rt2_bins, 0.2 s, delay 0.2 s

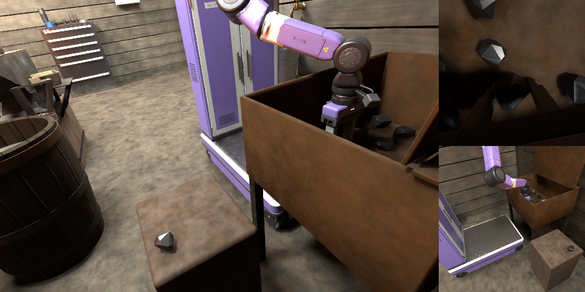R 488 -111 16, 0 0 -100, 1 -100 0, 58. Camera 852 -635 406, -79 32 -51, 45 88 -13

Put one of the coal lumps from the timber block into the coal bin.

0 128 128 128 128 128 128 82
